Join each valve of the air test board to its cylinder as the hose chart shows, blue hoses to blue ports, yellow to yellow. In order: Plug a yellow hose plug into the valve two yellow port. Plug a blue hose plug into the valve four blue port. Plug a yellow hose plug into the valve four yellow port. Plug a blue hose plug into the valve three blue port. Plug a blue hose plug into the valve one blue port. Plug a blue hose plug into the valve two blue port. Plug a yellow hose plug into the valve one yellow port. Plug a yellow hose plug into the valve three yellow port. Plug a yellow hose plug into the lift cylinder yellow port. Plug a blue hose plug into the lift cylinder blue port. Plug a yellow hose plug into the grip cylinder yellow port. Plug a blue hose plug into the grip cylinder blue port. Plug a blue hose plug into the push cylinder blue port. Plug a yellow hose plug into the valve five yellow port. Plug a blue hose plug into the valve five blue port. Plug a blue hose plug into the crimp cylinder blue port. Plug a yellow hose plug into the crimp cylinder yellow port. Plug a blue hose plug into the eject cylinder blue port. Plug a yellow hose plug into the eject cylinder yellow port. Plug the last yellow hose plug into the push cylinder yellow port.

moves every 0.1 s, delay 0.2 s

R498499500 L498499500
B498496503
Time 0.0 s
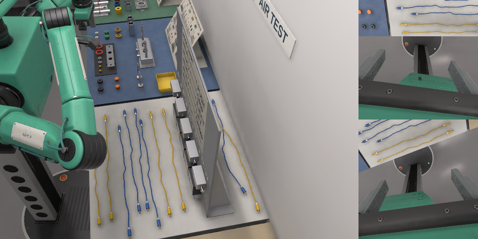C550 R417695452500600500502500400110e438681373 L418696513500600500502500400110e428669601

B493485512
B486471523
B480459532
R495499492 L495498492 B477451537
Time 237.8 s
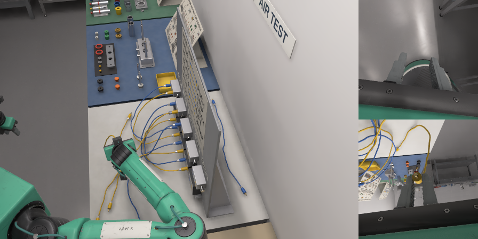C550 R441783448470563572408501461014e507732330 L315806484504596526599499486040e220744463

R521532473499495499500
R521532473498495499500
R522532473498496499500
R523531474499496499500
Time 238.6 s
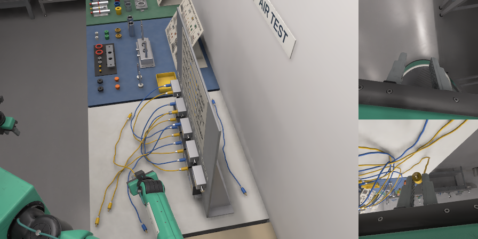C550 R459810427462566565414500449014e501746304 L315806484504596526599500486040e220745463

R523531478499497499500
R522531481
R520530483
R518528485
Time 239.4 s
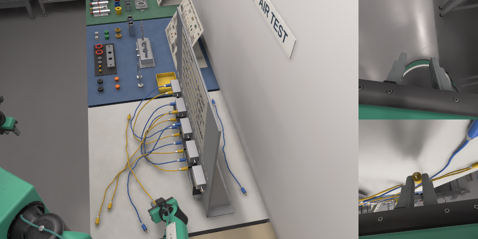C550 R477834413459567562416499445014e499749300 L315806484504596526599500486040e220745463

R504510495
R502507497
hold
hold
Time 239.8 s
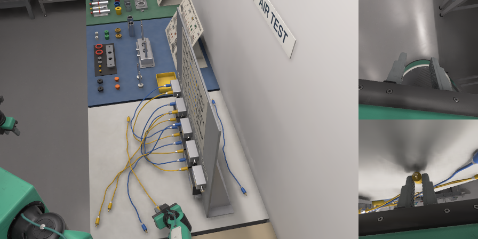C550 R479840411459567562416500446014e500749301 L315806484504596526599500486040e220745463

hold
R499499499
R499499499500500500516
hold
hold
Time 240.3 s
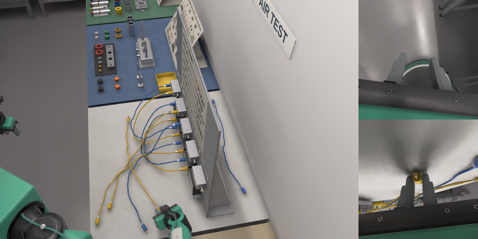C550 R480841410459567562416500445014e500749301 L315806484504596526599500486040e220745463

hold
R499499500499500499500
R499497500497499498500
R499494500493499496500
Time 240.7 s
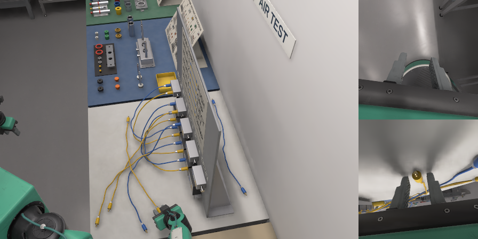C550 R480841410459567562416500445030e500749301 L315806484504596526599500486040e220745463

R499493500489500493500
R499494499486500491500
R500495499485500490500
R500496500484500489500e507500515 Le501500502
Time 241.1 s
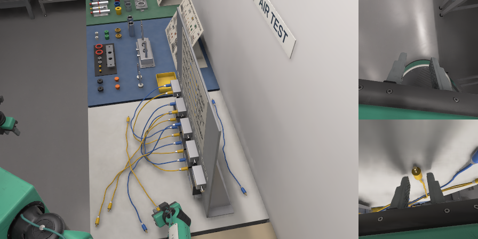C550 R479839411464577553417499445030e501748302 L315806484504596526599500486040e220745463

R500496500484500489500
R500497499484500490500
R500495500484500490500
R499496500484500490505
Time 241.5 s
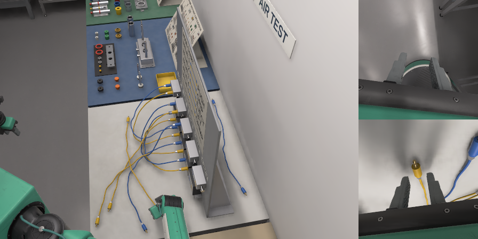C550 R480838411477591535417500445030e503748309 L315806484504596526599500486040e220745463

R499496501484500490500e510497534 Le501500502
R499496500484500489500
R499496499484500489497
R499495499484500490500
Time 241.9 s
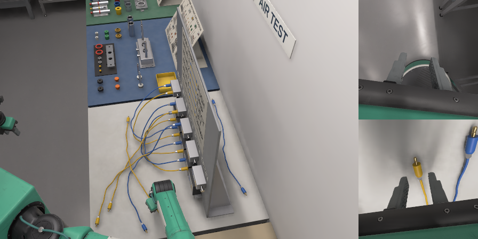C550 R480836411491599513417500445035e507746323 L315806484504596526599500486040e220745463

R499496500484500490500
R500497500484500490500
R500497500484500490500
R500496500484500490500
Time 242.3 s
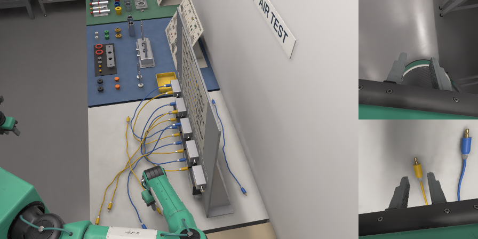C550 R479835411507599490417500445032e509744339 L315806484504596526599500486040e220745463

R500495500485500490500
R500495500487500491500
R500496499490500494500
R500497499492500496500
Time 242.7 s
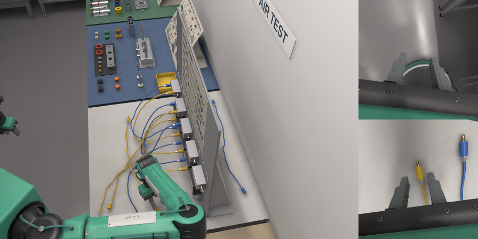C550 R480834411520593469416500445032e508743355 L315806484504596526599500486040e220745463

hold
R500499499499500499500
hold
hold
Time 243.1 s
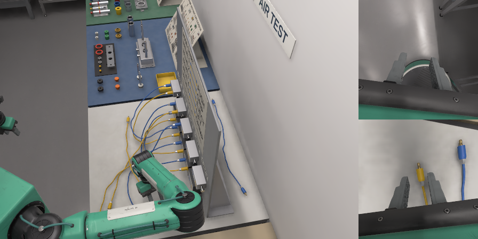C550 R480833412525588461416499445032e507742360 L315806484504596526599500486040e220745463

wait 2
R499500500
hold
R499500500
hold
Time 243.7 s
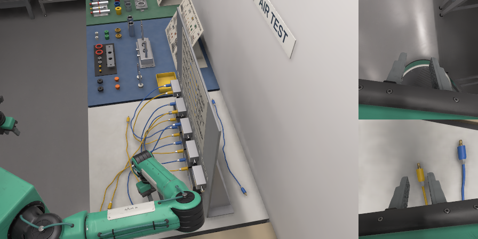C550 R480833412525588461416500445032e507742361 L315806484504596526599500486040e220745463

hold
hold
R501504496500499500503
R502510493500499499496
R502514493500499499500e500504502
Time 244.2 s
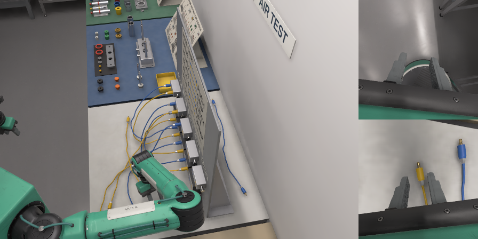C550 R480834411526588461417500445035e507743361 L315806484504596526599500486040e220745463

R502515494500499500500
R501514496
R500512497
R499508499
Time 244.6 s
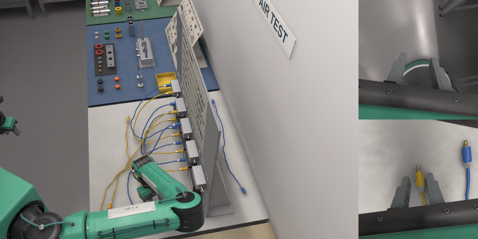C550 R481840409526588461417500444028e507745361 L315806484504596526599499486040e220744463

R499505499500500500503
R499503499
R500501499500500500495
hold
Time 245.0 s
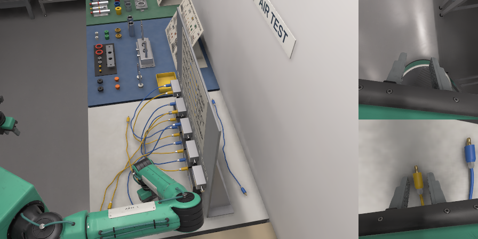C550 R480842409527588461417500444031e507746362 L315806484504596526599500486040e220744463

hold
R499500499501500500474
hold
hold
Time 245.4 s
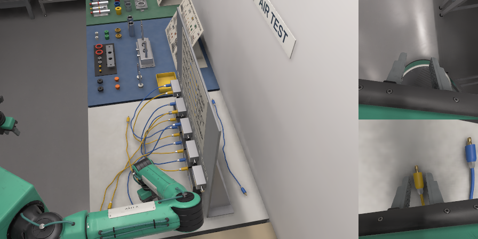C550 R480842409527588461417500444014e507746362 L315806484504596526599499486040e220744463

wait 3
R499495499500499500500
R499490500500498500500
R499486502500494500500
R499484504500489500500
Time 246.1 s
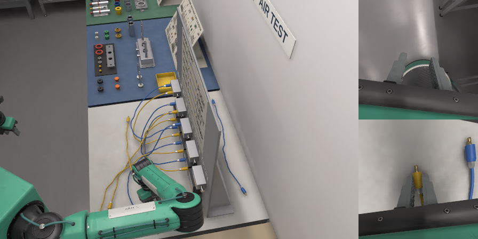C550 R480841409527588462418501443013e507745361 L315806484504596526599500486040e220744463

R500484506500485500500
R502484506500484500500
R503486506499483500500e499489502
R505488507500483500500
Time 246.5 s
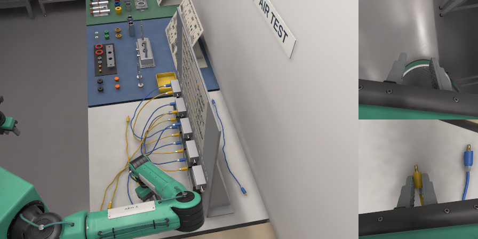C550 R480835411533588467429500430013e507742361 L315806484504596526599500486040e220744463

R506490508500483500500
R507490508500483500500
R508493508500483500500
R509494508500483500500e502500492
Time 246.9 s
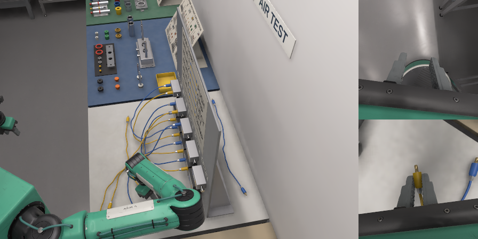C550 R482831415540588475448500415013e507739360 L315806484504596526599499486040e220745463

R510495508500483500500e502505490
R511496508501483500500
R511498508501483500500
R511497508500483499500
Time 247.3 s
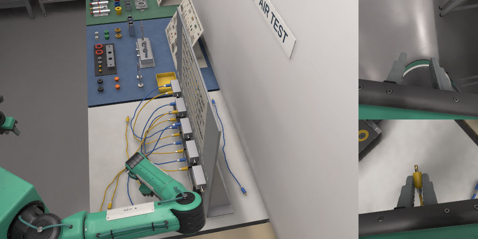C550 R486828419545588486470500405013e507739356 L315806484504596526599499486040e220744463

R511499507500483499500
R512499507500483500500
R514500508500483500500e502505484
R516500508500483500500
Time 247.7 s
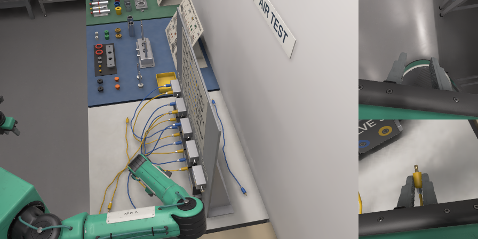C550 R491828422547588497495500400013e508739351 L315806484504596526599500486040e220744463

R518502507500486500500e501508485
R520502507501490500500
R519502505501495500500
R517500504
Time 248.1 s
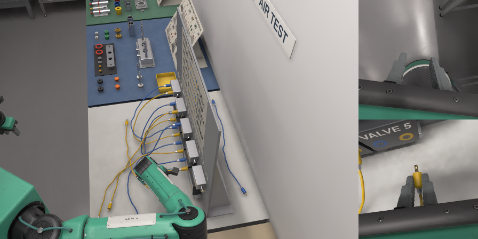C550 R498829426547588507517499401013e508742345 L315806484504596526599500486040e220745463

R513500502
R509500501
R504500500
hold
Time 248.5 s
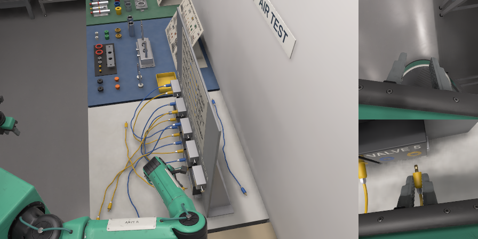C550 R505829428546588509519500402013e509742343 L315806484504596526599500486040e220745463

hold
hold
R502498500500499500500
R504498500
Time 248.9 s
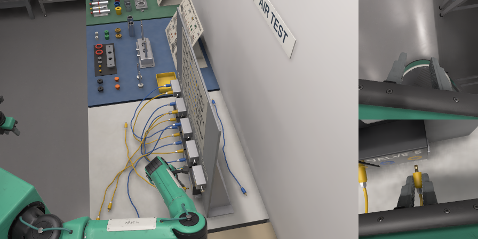C550 R505830428546588509519500402013e509742343 L315806484504596526599500486040e220745463

R505498500
R504498500
R504498500
R504499499
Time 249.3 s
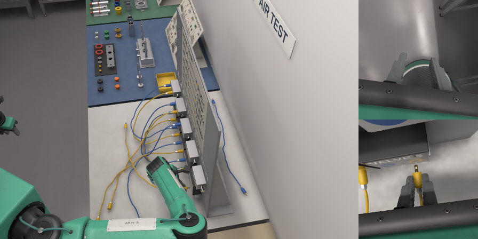C550 R507829429546588510520500402013e509742343 L315806484504596526599500486040e220745463

R505499499
R505499499
R503499500
hold
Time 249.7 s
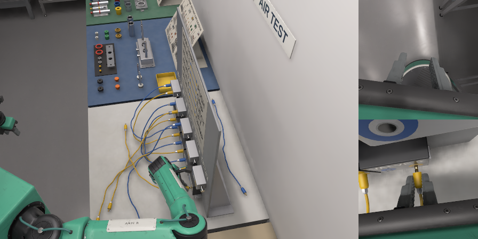C550 R509829429546588510520500402013e509742342 L315806484504596526599500486040e220745463

hold
R504499500500500500500
R507500500
R508500500
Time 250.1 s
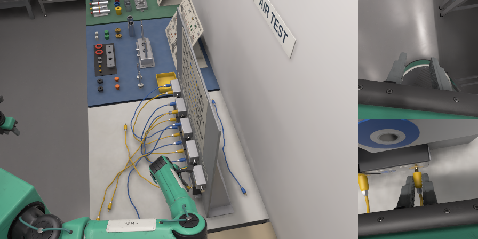C550 R509829429546588509520500402013e509742342 L315806484504596526599500486040e220745463

R509500500
R510500501
R511500501
R511500501
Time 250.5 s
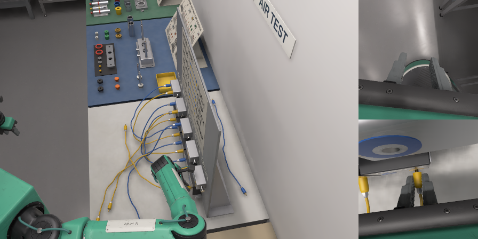C550 R510829429544589509521500402013e508742342 L314806484504596526599499486040e220745463

hold
R504499500
R501499499
R498499498
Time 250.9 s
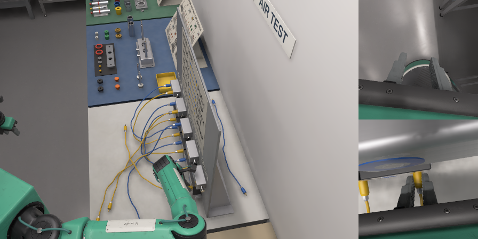C550 R511829429544589509520500402013e509742342 L315806484504596526599499486040e220745463

R496499497
R496499497
hold
hold
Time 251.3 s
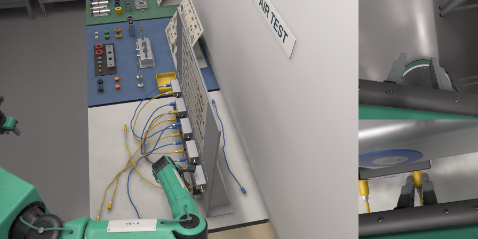C550 R512829429546588510520500402013e509742342 L315806484504596526599500486040e220745463

R496499497499500500515
hold
R496499498500501501500
hold
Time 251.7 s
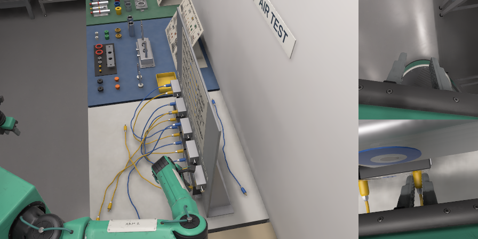C550 R511830429546588510521500402025e509742342 L315806484504596526599500486040e220745463

hold
hold
hold
hold
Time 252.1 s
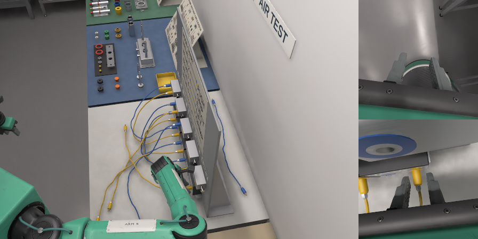C550 R511829429546588509520500402028e509742342 L315806484504596526599500486040e220745463

R496492497
R492485495e500493496
R487477489
R484471483
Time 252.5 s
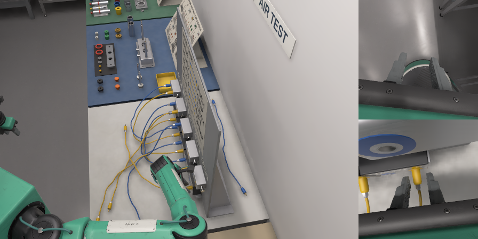C550 R509827428546589509520500402028e509741341 L315806484504596526599500486040e220745463

R485470476502504503500
R488471472505508507500
R492476470507511509500
R495480470507512510500
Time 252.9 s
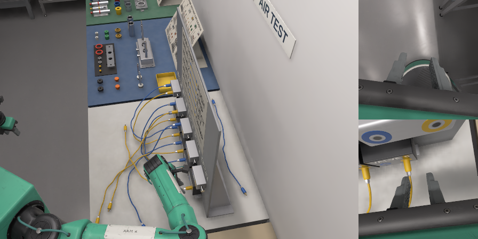C550 R503815419542590510514504401028e508739328 L315806484504596526599499486040e220744463

R497483473508512510500
R499486475508512510500
R500488476508513511500
R501489476508513511500
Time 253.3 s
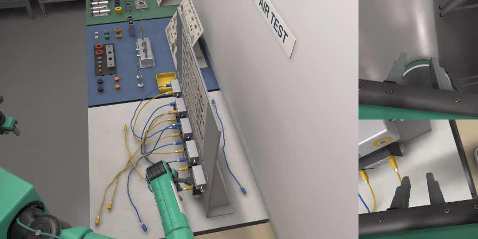C550 R502808408531594514496516401028e503743310 L315806484504596526599500486040e220744463

R503489477508513511500
R504490479507512510500e484515469
R507491481507512510500
R508492481508512510500
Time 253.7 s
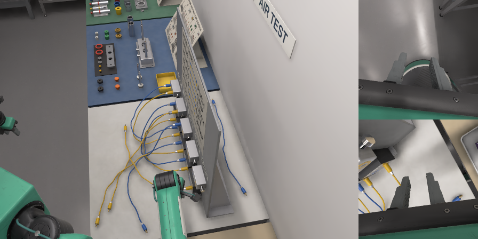C550 R504804399519596520475525406028e497748295 L315806484504596526599500486040e220744463

R509492481508513510500
R509493482508513510500
R510493483508512511500e484514481
R511493484508512510500
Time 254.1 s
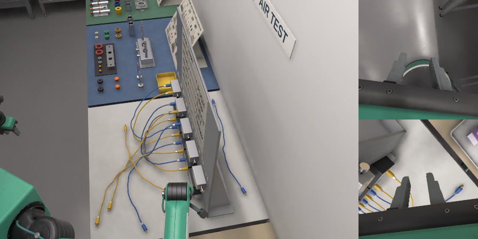C550 R508801391509595528454529416028e490753284 L315806484504596526599500486040e220745463

R512494485508512510500
R513495485508512510500
R515495486508512510500
R518496486508513510500e489511491
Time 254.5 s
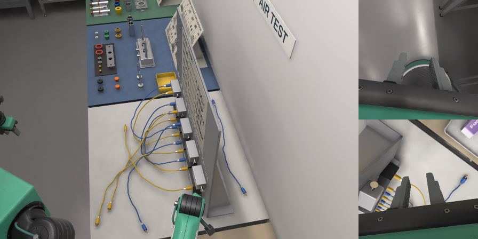C550 R513798385500592538436530429028e483759276 L315806484504596526599500486040e220744463

R519497487507513510500
R519497488508512511505
R520498489508512510500
R521499490508512510500
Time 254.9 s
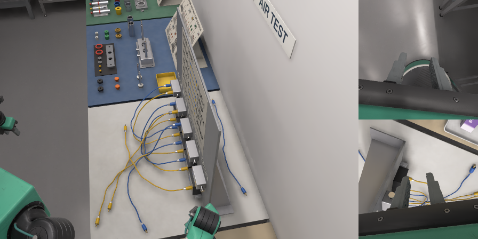C550 R521797380494587549420525445032e479762273 L315806484504596526599500486040e220744463

R522500492508513510497e498507500
R523501495508513510500
R526502496508512510500
R528502497508512510500
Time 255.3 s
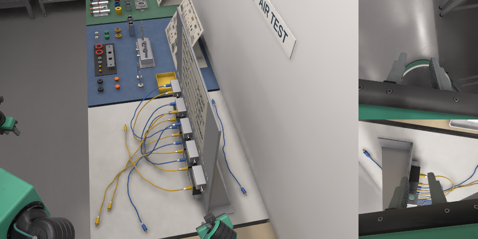C550 R531798377491580560409517463030e478765272 L315806484504596526599500486040e220744463

R532503500508513510500e508501509
R534504504507512509500
R537506508507511508500
R539509512506510507505
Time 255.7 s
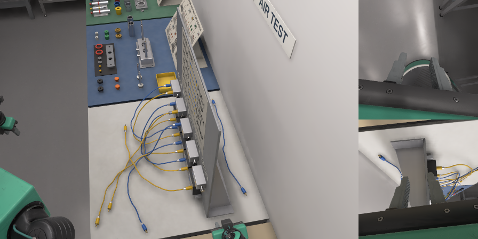C550 R544799378491571569402506481030e481764276 L315806484504596526599500486040e220744463

R539511519504506504500
R537513525501502501500e533466537
R533514530
R528516534
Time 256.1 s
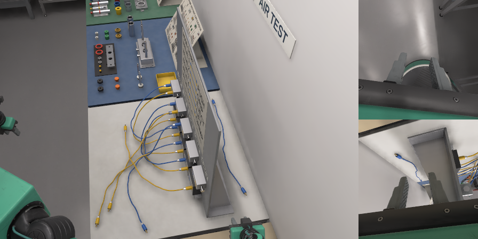C550 R560804385492567574401499490035e492755287 L315806484504596526599500486040e220744463

R523517538
R518520541500500499503
R513521541
R510521541
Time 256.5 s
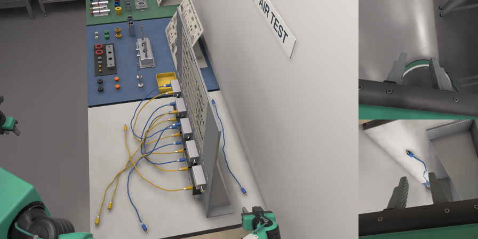C550 R571812401492567574401500490037e503743309 L315806484504596526599500486040e220744463

R506520540500500500496e510520539 Le501500502
R502518539
R499518532
R496513531
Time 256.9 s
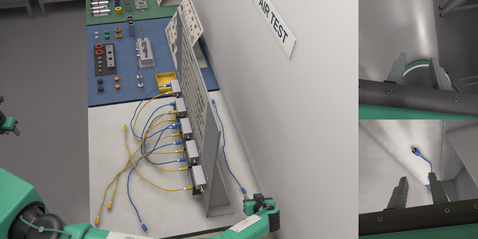C550 R574821417492567574401499490034e508748327 L315806484504596526599500486040e220744463

R496513524
R497511518
R498509513
R498506508
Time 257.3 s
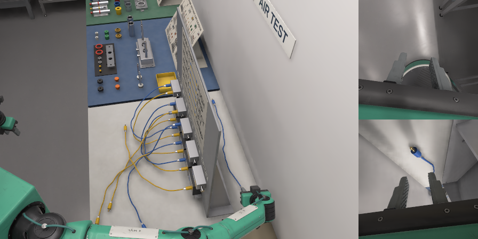C550 R573826428492567574401500489034e508752338 L315806484504596526599500486040e220744463

R498503504
hold
hold
hold
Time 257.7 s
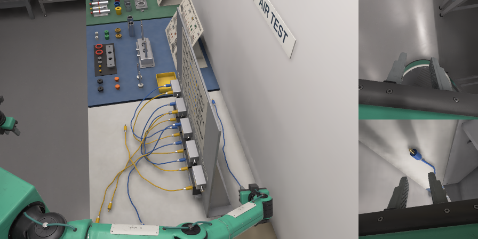C550 R573829431492567574401500490034e508753340 L315806484504596526599500486040e220744463

hold
R499498499
R498497499
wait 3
R499503503500501499503
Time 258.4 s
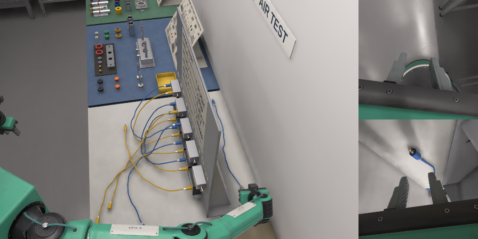C550 R573828431492567574401500490034e508753340 L315806484504596526599500486040e220744463

R498508507
R498512509500500500496
R498515508500501500494
R498517506
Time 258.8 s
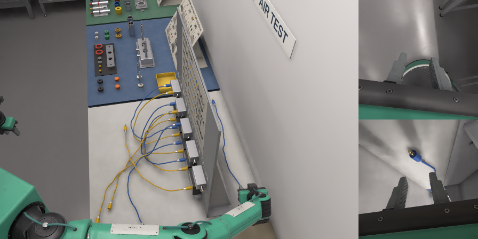C550 R572831433493567574400500490033e508755342 L315806484504596526599500486040e220744463

R498516503
R498514501
R499512500
R499508500
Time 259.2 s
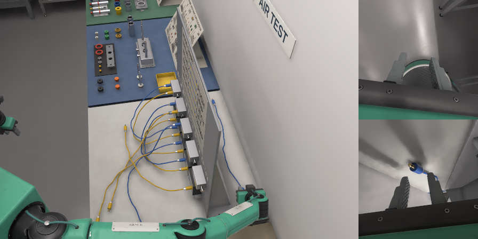C550 R572839435494567574400500491031e508759346 L315806484504596526599500486040e220744463

R499505500
R499502500
hold
hold
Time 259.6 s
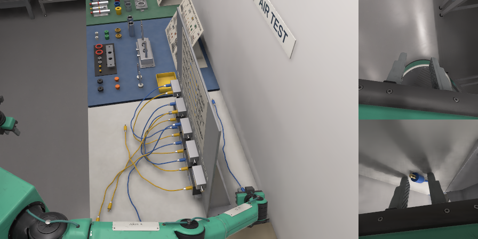C550 R572842435494567574400500491031e507762347 L315806484504596526599500486040e220744463

R499499499500500500469
hold
hold
hold
hold
